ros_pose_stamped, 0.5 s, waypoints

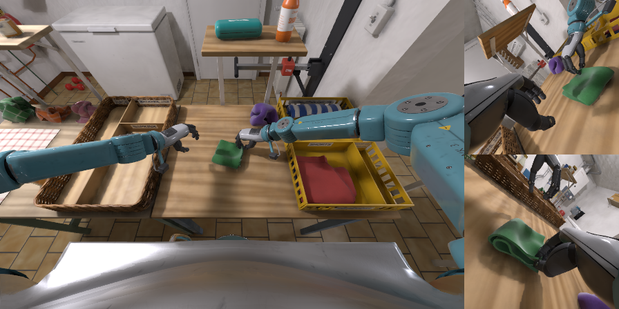R 522 -45 27, 10 21 -97, 42 88 23, 0, tips 16 43 122, 21 57 124, 5 54 123. L 483 158 108, 28 -20 -94, -77 54 -35, 41, tips 15 -19 124, 21 -75 125, 4 -75 125. Base. Head 0 57. Camera 127 0 581, 54 0 -84, 0 -100 0
right_pose: {position: {x: 0.5217, y: -0.0455, z: 0.0267}, orientation: {x: 0.219, y: 0.969, z: 0.113, w: 0.025}}
right_gripper: {position: 0.0000}
right_thumb: {thumb_x: 0.0159, thumb_y: 0.0427, thumb_z: 0.1220}
right_index: {index_x: 0.0206, index_y: 0.0569, index_z: 0.1241}
right_middle: {middle_x: 0.0045, middle_y: 0.0536, middle_z: 0.1233}
left_pose: {position: {x: 0.4829, y: 0.1577, z: 0.1079}, orientation: {x: -0.456, y: 0.873, z: -0.156, w: 0.081}}
left_gripper: {position: 0.0414}
left_thumb: {thumb_x: 0.0147, thumb_y: -0.0187, thumb_z: 0.1244}
left_index: {index_x: 0.0214, index_y: -0.0750, index_z: 0.1255}
left_middle: {middle_x: 0.0036, middle_y: -0.0754, middle_z: 0.1254}
base: {forward: 0.0000, left: 0.0000, turn_left: 0.000}
head: {pan: 0.001, tilt: 1.000}

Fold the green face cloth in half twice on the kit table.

right_pose: {position: {x: 0.5195, y: -0.0440, z: 0.0366}, orientation: {x: 0.213, y: 0.970, z: 0.114, w: 0.037}}
right_thumb: {thumb_x: 0.0171, thumb_y: 0.0528, thumb_z: 0.1185}
right_index: {index_x: 0.0204, index_y: 0.0477, index_z: 0.1217}
right_middle: {middle_x: 0.0046, middle_y: 0.0515, middle_z: 0.1233}
left_gripper: {position: 0.0413}
left_thumb: {thumb_x: 0.0149, thumb_y: -0.0186, thumb_z: 0.1244}
left_index: {index_x: 0.0213, index_y: -0.0747, index_z: 0.1255}
left_middle: {middle_x: 0.0037, middle_y: -0.0754, middle_z: 0.1253}
base: {forward: 0.0000, left: -0.0001, turn_left: 0.000}
